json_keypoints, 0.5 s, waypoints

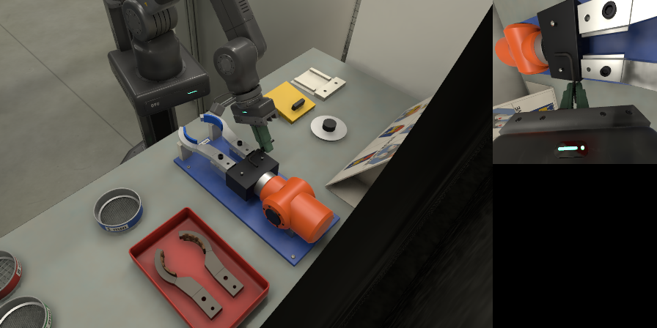R 571 82 87, 48 12 -87, -84 -21 -50, 5. Base. Camera 1059 -277 723, -55 34 -76, 51 86 2
{"arm": {"points": [513.3, 67.4, 190.6, 582.0, 84.2, 92.9, 560.7, 78.8, 80.2]}, "base": [0.0, 0.0, 0.000]}

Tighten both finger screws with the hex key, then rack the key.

{"arm": {"points": [511.9, 66.0, 210.0, 580.0, 83.5, 112.0, 559.4, 78.1, 99.8]}}
